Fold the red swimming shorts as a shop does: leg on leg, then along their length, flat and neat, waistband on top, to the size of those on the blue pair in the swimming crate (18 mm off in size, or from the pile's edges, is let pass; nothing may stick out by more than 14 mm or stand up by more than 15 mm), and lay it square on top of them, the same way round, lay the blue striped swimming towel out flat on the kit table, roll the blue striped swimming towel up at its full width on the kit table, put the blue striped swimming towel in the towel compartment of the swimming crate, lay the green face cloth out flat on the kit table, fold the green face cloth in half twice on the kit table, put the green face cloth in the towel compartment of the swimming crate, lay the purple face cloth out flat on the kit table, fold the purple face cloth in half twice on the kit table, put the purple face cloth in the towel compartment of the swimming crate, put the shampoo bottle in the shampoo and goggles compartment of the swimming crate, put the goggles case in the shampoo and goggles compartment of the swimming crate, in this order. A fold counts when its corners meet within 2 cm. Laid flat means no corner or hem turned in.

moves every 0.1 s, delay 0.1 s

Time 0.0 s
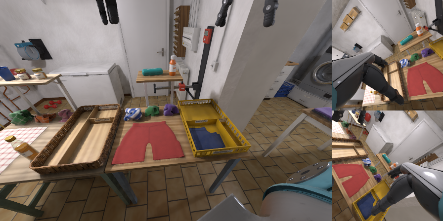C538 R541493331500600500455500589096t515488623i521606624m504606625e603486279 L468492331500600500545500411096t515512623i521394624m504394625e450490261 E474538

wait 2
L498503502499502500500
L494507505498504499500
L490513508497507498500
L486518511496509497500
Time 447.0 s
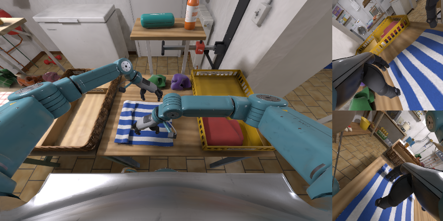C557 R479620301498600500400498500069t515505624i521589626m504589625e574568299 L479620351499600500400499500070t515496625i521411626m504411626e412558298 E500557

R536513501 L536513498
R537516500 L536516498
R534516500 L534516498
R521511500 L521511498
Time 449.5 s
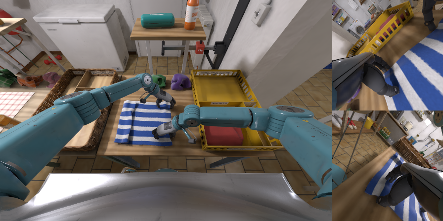C557 R497636301498600500400498498057t515511624i521583625m504583625e590572290 L497636349499600500400499500058t515491625i521417626m504418626e431567299 E500557

R496503500t500505500i500495500 L495502500t500489500i500505500m500505500
R496503500500500500500t500506500i500493500m500494500 L495502500t500489500i500507500m500508500
R497502500t500509500i500493500m500490501 L495502500500501500500i500506500m500505500
R497502500t500510500i500493500m500494501 L495503500t500495500i500508500m500507500
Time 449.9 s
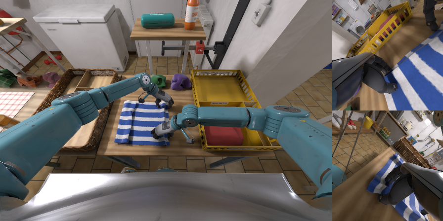C557 R495636301497600500400497498043t515518624i521576625m504576624e588572291 L495636349499600500400499500041t515481625i521424626m504425626e429567299 E500557

R497503500t500509500i500490500m500494500 L496503500t500495500i500507500m500506500
R497503500t500503500i500495500m500495500 L496503500500500501500t500495500i500507500m500506500e497497501
R497503500499500500500t500503500i500494500m500495500 L495503500t499495500m500505500
R497503500t501506499i500495499m500498500 L495503500t500493498i500506498m500503499
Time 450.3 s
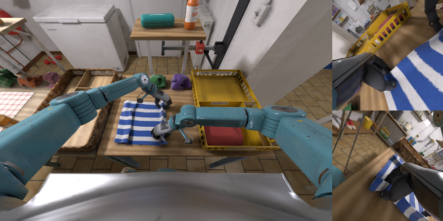C557 R493636301497600501400497498025t515527624i521568626m504568625e587573291 L493636349498600500400498501027t516475625i521433626m504433626e428567299 E500557

Rt502521493i499486496m501494498 Lt501479493i499515495m500508497
Rt504533486i499478491m501490496 L498502500t502472489i499519493m501510496
Rt502522491i499484494m500493497 Lt502481493i499512496m500506498
Rt501511496i500491497m500497499 Lt501491498i500506499m500502500
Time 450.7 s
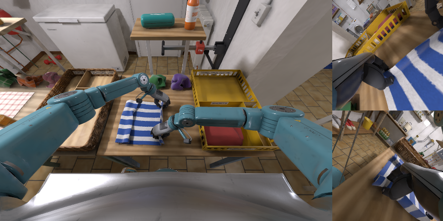C557 R492637301497600500400497498003t516541621i521558623m505560623e586573291 L492637349498600500400498501003t516461621i521444623m504441623e427566299 E500557

R500501500500500500500t500505499i500494499m500499501 Lt500496499i500503499m500500501
Rt500502500i500496499m500500501 Lt500498500i500503500
Rt499500501i500497500 Lt500499500i500503500
Rt499499501i500498500m500500501 Lt500502501i500501501
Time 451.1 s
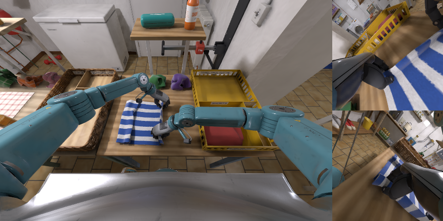C557 R492636301496600500400496498004t516540622i521558624m504560624e586573291 L492637349498600500400498501004t516461622i521443624m504441624e427566299 E500557

Rt499499501i500499500 Lm500501501
Rt500499500 Lt499502501m500500501
Rt500499501
Rt500498501i500501501m500501501
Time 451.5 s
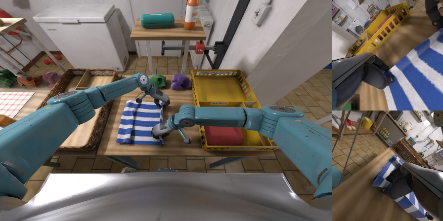C557 R492636301496600500400496498007t515536624i521557624m504559624e586573291 L492636349498600500400498501006t516463623i521443625m504441625e427566299 E500557

Lt500502501
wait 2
Lt499503501
Rt500504499i500498500m500499500 Lt500498499i500503499m500502499
Rt501510497i500495498m500497499 Lt500493498i499506498m500504499
Rt501514495i499492497m500496499 Lt501488496i499509497m500505498
Rt501513495i499492497m500496499 Li499509497
hold
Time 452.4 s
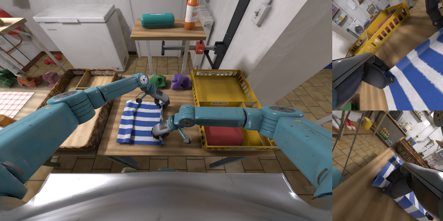C557 R491636301496600500400496498003t516539623i521556624m504558624e586573291 L492636349498600500400498501003t516462623i521444625m504443624e427566299 E500557

Lt501488496m500504499
Li500509497
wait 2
R502501500 L500501500i499510496m500504498
R501497500500501498500 L499496500500500498500
R500491499 L498490501500499496500
R499485499500501498500 L499486501500499495500t501487496
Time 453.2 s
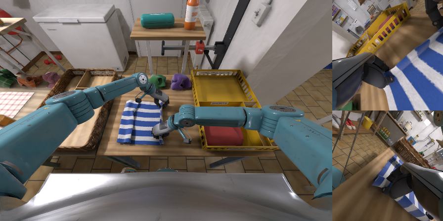C557 R492635301498600500400498499003t515539623i520556624m504557624e586573291 L491635349499600500400499501002t516462623i522445625m504444624e426566299 E500557

R500482499500501498500e500490507 L499483500500499495500
R500480499e502489506 L500480500500499495500
R501479499500500501500e506490503 L500478501500500495500
R503475500500500503500 L502475501500500495500m501504498
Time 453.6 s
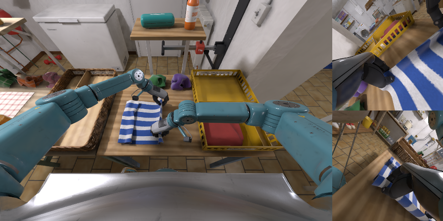C557 R492628300499600500400499500003t515539623i520556624m504557624e586570293 L491628349507600500400507499002t516461623i522445625m504444624e421565298 E500557

R505473500500500503500 L503473500499500495500
R505471500499500503500 L504471500499500496500
R505469499499500503500 L504469500500500496500
R507467499500500503500i500492497 L505467500500500496500
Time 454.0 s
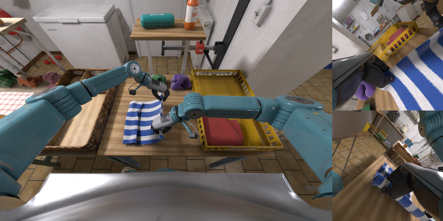C557 R493616300495600500400495500003t515539623i520556624m504557624e591565294 L493616349513599500401513499002t516461623i522444625m504444624e418562299 E500557

R508467499500500503500 L506466500500500495500e494487504
R508466500500500503500 L507465501500500495500
R508465500 L507465501500500496500
R509464499500500502500 L509464500500500496500
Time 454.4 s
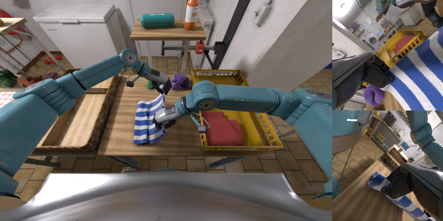C557 R496601300490600501400490500002t515539623i521556624m504557624e596559294 L496601349520598500402520499001t516461623i522444625m504444624e415557300 E500557

R511463499500500503500 L510463500500500496500
R514462499 L512462500500500496500
R516461499499499502500e516476496 L515461500500501496500
R518459500499500502500 L518459500500500496500e509482508
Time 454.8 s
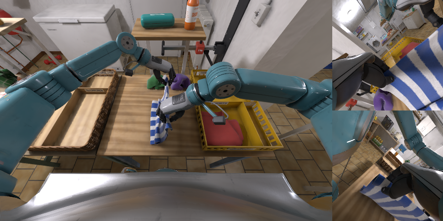C557 R502585300487599501401487500002t515539623i521556624m504557624e602551294 L501585349525597501403525499001t516461623i522444625m504444625e415552302 E500557

R520458500500500503500 L520458501500500496500e510480508
R522457499 L522456500500500496500e513480508
R524456499499500502500 L523456500499500496500e517481508
R526454500499500502500 L525454500500500495500e518479507
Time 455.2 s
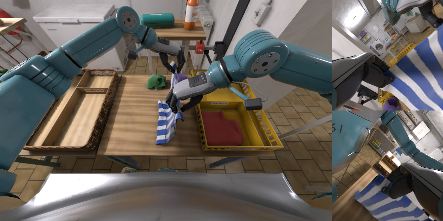C557 R510567300484599501401484500002t515539623i521556624m504557624e610541290 L509567349530595500405530499001t516461623i522444625m504444625e419544305 E500557

R527454500499500502500 L526454500500500495500
R528452499500500502500 L527452500500500496500
R527455499500499502500 L526454500500500497500
R518471499 L517471500
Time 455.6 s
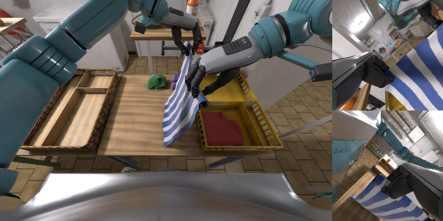C557 R522547300480598501402480500002t515539623i521556624m504557624e617533283 L521547349536593500407536500001t516461623i522444625m504444625e428535308 E500557

L507490500
L500500501500500499500
hold
hold
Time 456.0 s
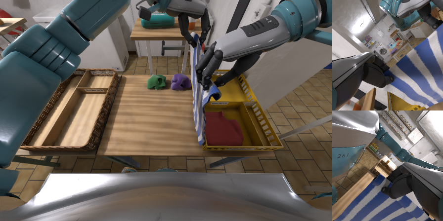C557 R525542300480598500402480499002t515539623i521556624m504557624e619531281 L524542349537593500407537500001t516461623i522444625m504444625e433531309 E500557

hold
R500500500
hold
hold
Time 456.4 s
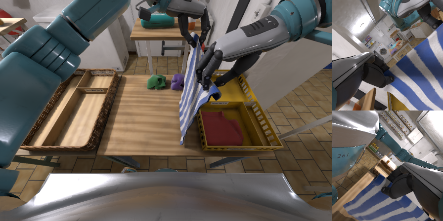C557 R525542300480598500402480499002t515539623i521556624m504557624e619531281 L524542349537593500407537500001t516461623i522444625m504444625e433531309 E500557

hold
hold
hold
hold
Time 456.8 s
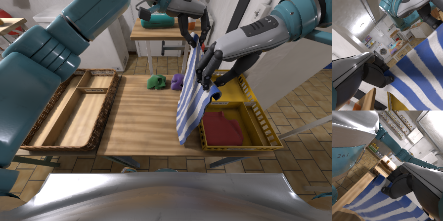C557 R525542300480598500402480499002t515539623i521556624m504557624e619531281 L524542349537593500407537500001t516461623i522444625m504444625e433531309 E500557

hold
hold
hold
hold
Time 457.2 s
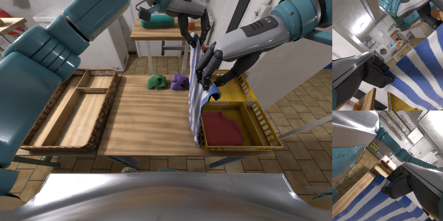C557 R525542300480598500402480499002t515539623i521556624m504557624e619531281 L524542349537593500407537500001t516461623i522444625m504444625e433531309 E500557

hold
hold
hold
hold
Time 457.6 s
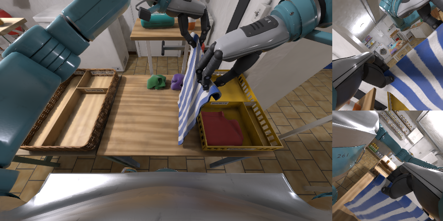C557 R525542300480598500402480499002t515539623i521556624m504557624e619531281 L524542349537593500407537500001t516461623i522444625m504444625e433531309 E500557

hold
hold
hold
hold
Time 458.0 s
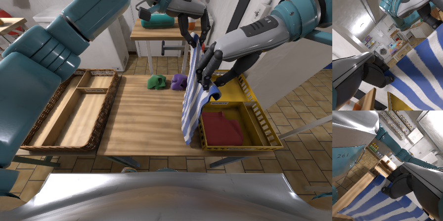C557 R525542300480598500402480499002t515539623i521556624m504557624e619531281 L524542349537593500407537500001t516461623i522444625m504444625e433531309 E500557

hold
hold
hold
hold
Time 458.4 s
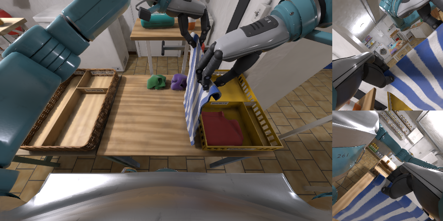C557 R525542300480598500402480499002t515539623i521556624m504557624e619531281 L524542349537593500407537500001t516461623i522444625m504444625e433531309 E500557

hold
hold
hold
hold
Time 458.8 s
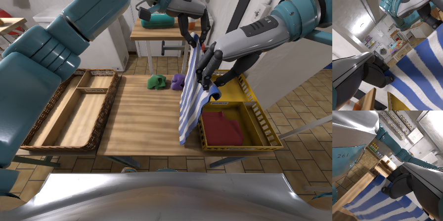C557 R525542300480598500402480499002t515539623i521556624m504557624e619531281 L524542349537593500407537500001t516461623i522444625m504444625e433531309 E500557

hold
hold
hold
hold
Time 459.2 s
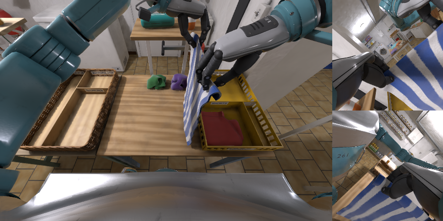C557 R525542300480598500402480499002t515539623i521556624m504557624e619531281 L524542349537593500407537500001t516461623i522444625m504444625e433531309 E500557

hold
hold
hold
hold
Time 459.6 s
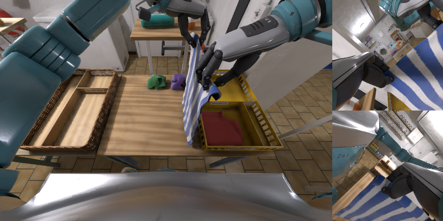C557 R525542300480598500402480499002t515539623i521556624m504557624e619531281 L524542349537593500407537500001t516461623i522444625m504444625e433531309 E500557

hold
hold
hold
hold
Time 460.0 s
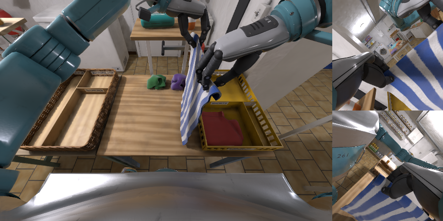C557 R525542300480598500402480499002t515539623i521556624m504557624e619531281 L524542349537593500407537500001t516461623i522444625m504444625e433531309 E500557

hold
hold
hold
hold
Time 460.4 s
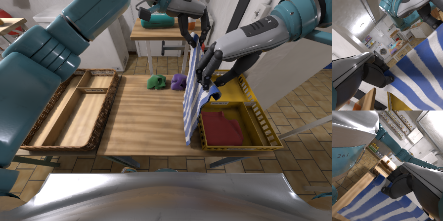C557 R525542300480598500402480499002t515539623i521556624m504557624e619531281 L524542349537593500407537500001t516461623i522444625m504444625e433531309 E500557

hold
hold
hold
hold
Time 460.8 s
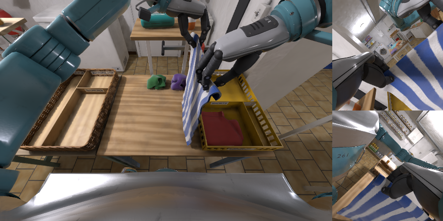C557 R525542300480598500402480499002t515539623i521556624m504557624e619531281 L524542349537593500407537500001t516461623i522444625m504444625e433531309 E500557

hold
hold
hold
hold
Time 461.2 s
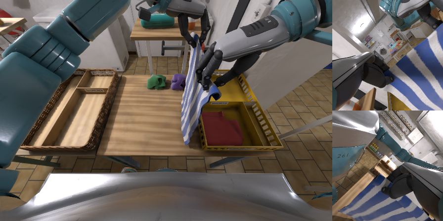C557 R525542300480598500402480499002t515539623i521556624m504557624e619531281 L524542349537593500407537500001t516461623i522444625m504444625e433531309 E500557

hold
hold
hold
hold
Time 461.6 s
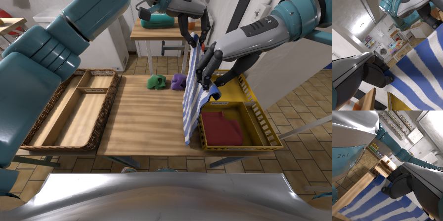C557 R525542300480598500402480499002t515539623i521556624m504557624e619531281 L524542349537593500407537500001t516461623i522444625m504444625e433531309 E500557

hold
R497503500 L497503501500500501500
R493507500 L493507501
R489510500 L490510501500500502500
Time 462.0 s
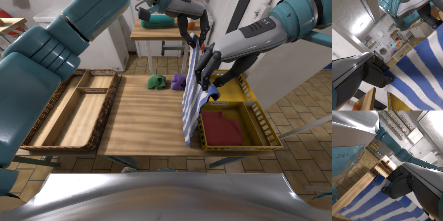C557 R524543300480598500402480499002t515539623i521556624m504557624e619531281 L523543349537593500407537500001t516461623i522444625m504444625e432531309 E500557

R487512500 L487512501500500503500
R484516500500500501500 L484515501500500504500
R480518500 L480518501500500504500
R475522500e487506514 L476521501500500505500e480504496
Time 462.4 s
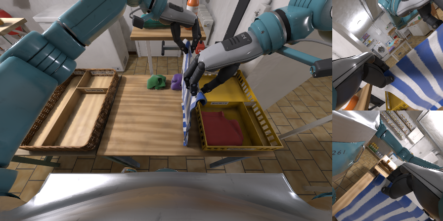C557 R518549300479598500402479499002t515539623i521556624m504557624e616533284 L517549349532595500405532500001t516461623i522444625m504444625e429533308 E500557

R471524500500500501500 L472524501500500505500
R469526500 L470525501500500505500
R469527500 L469527501500500505500
R469527500500500501500 L469527501500500505500
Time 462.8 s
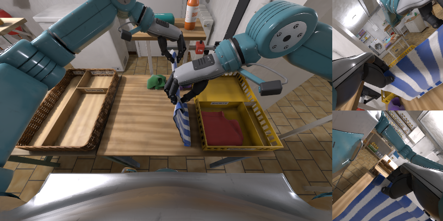C557 R506559300478598500402478499002t515539623i521556624m504557624e609536291 L505559350526597500403526500001t516461623i522444625m504444624e420536307 E500557

R469528500500501502500 L470528501500500506500
R468530500 L470529500500500506500
R468531500500500502500 L469530500500500506500
R467531500 L468531501500500506500
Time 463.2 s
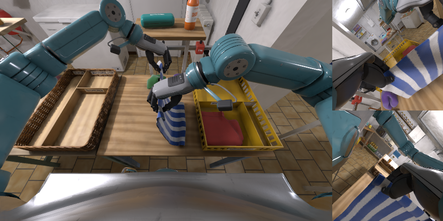C557 R493571301477597500403477500002t515539623i521556624m504557624e599543297 L492571350518598500402518499001t516461623i522444625m504444624e412541303 E500557

R467532500 L467532501500500506500e483507491
R466533500501500502500 L467533500500500507500
R466534499 L468533500500500507500
R466536499500500502500e470523503 L468535501500500508500
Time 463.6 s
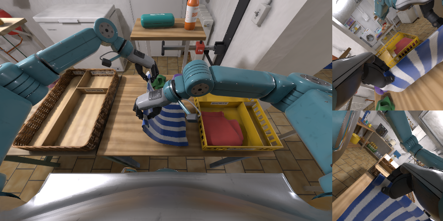C557 R479585301475597500403475499002t515539623i521556624m504558624e587552301 L478585350509600500400509499002t516461624i522445625m504444624e405545299 E500557

R465539500500500502500e470524501 L467537501500500509500
R464541501500500503500e469526497 L466539501500500509500
R464541500501500503500e469527494 L466540501500500509500
R466539500501501503500e470524493 L468538501500500510500
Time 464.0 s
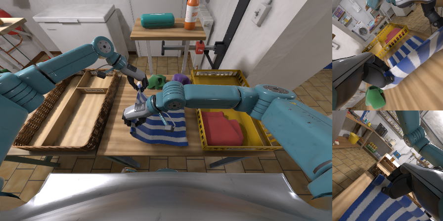C557 R464601301472596499404472499002t516539623i521556624m504558625e574562302 L463601350497600500400497499002t516461624i522445625m504444624e400549296 E500557

R468537500e471522492 L470536500500500510500
R470533500500500503500 L471531501500500510500m500504499
R470529499500500503500 L472528500500500510500
R471526499501500503500 L474526500500500510500
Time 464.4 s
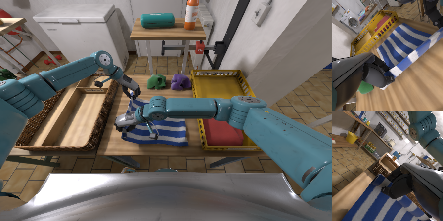C557 R451615301468595499405468500002t515539623i521556624m504558625e561571299 L450615350483598500402483500001t516462624i522445625m504445624e399552294 E500557

R473524499501500503500 L476524500500500510500t500486495
R480522500500500503500 L482521501501500509500
R487520500500500503500 L488519501501500509500
R493516499500500505500e495513489 L495516501500500510500m500504499
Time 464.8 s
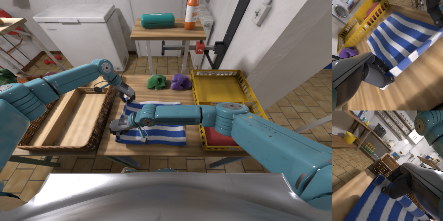C557 R441625301465594499406465500002t516539623i521556624m504558625e551575295 L440625350470595500405470499001t516462624i522445625m504445624e399554293 E500557

R499515499500500507500e502515488 L500513500500500511500
R502513499500500508500 L503510500500500511500i499510497
R502511499501500508500 L504509500500500511500m500504498
R503510500500500507500 L504509501500500509500
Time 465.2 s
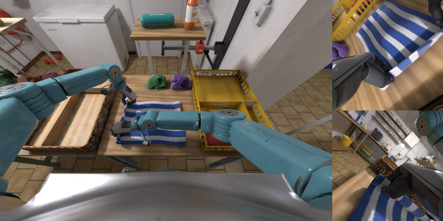C557 R439630301456590499410456499002t516540623i521556625m504558625e550580292 L439631350455589499411455500001t516462624i522446625m504446625e403555295 E500557

R505508500500500506500 L505508501500500508500t501484494i499510496e513498507
R506507500500500506500 L506507500500500507500
R507506500500500506500 L507506500500500507500
R508506499500500505500 L509505500500501507500
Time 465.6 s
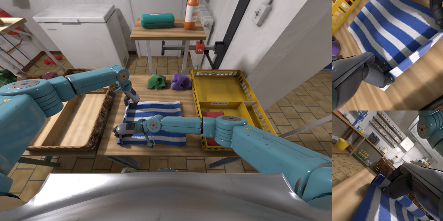C557 R441633301448585499415448500002t516540623i521556625m504558625e553584288 L441633350445583499417445500001t516463624i522447625m504447624e409555298 E500557

R509505499500500505500 L509504500500500507500
R506503500 L505503500
L502501500
hold
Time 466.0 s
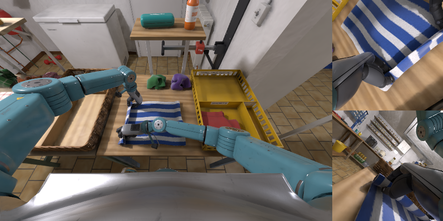C557 R444634301443582499418443500002t516540623i521556625m504558625e556590281 L444635350439579499421439499001t516463624i522447625m504447624e414556301 E500557

hold
R500499499500500495500t501513495i500490496m500496498e500483519 L500499500500501494500
R499499499500500490500t501512496i500491497 L500499500500501488500t500488496i498506497m500502499
R500499500500500488500t501509497i499492498m500497499e492457539 L498499501500500486500t499496498i499500499m500498500
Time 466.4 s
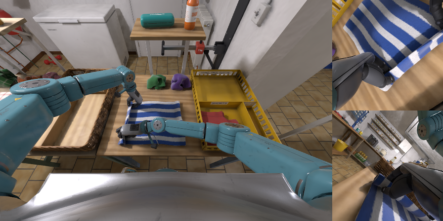C557 R444635301447585500415447499002t516540623i521556625m504558625e556588284 L444635350443582500418443500001t516463624i522447625m504447624e413556300 E500557

R501499500500500489500t501507498i499494498m500498499 L499499501500499487500t499499500i499498500m500497501
R501498499500500489500t500506498i499495498 L500498500500500487500t499504500i500495500m501494501
R500498500499501488500t500502499i500498499m500499500 L500499500500500486500t499502500i500497500m501497501
R501498501499501487500t500494501i500505500m500504501 L500498501501500485500t499507500i500492500m500493500
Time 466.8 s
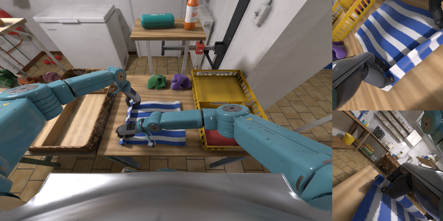C557 R445635300462592500408462499003t515539623i521556625m504558625e553577294 L445635350460592500408460500007t516465624i521442625m504442625e407558297 E500557

R502498501500500487500i500504500m500502500 L501499500500500485500t499503500i500497500m500498500
R503498501500500487500t500491501i500508500m500507500e491498501 L503498500500500485500t500506500i500495500m500495500
R504498501500500487500e491501499 L504499500500500485500i500497500m500496500
R504498500500500486500t500494500i500505500m500506500e487497500 L503498500500500485500t500506500i500495500m500494500
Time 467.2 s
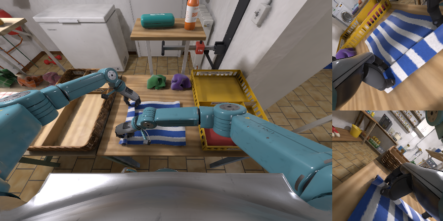C557 R447634301480598500402480500017t515531624i521563625m504563625e550575295 L446634350482598500402482500018t515470624i521436625m504437625e403560293 E500557

R501497500500500484500t500498500m500502500e481493501 L501497500500500484500t500501500i500498500m500498500
R498497500500500483500t500495500i500505500m500505500 L498497499500500483500t500504500i500496500m500496500
R497497499500500484500t500499500i500501500m500501500 L497498500500500483500t500501500i500499500m500499500
R498497500500500484500t500495500i500504500m500504500 L498497500500500483500t500504500i500496500m500496500
